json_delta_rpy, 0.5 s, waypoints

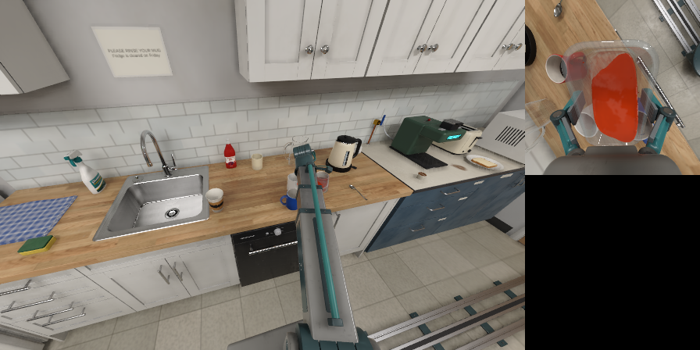R 632 -273 157, 6 -42 -90, -80 52 -29, 88. Camera 39 148 748, 76 -20 -62, -25 -97 0

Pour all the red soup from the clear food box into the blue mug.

{"arm": {"position": {"x": -1.0, "y": 2.2, "z": 3.3}, "rotation": {"roll": -9.0, "pitch": -1.4, "yaw": 0.0}, "grip": 0.70}}
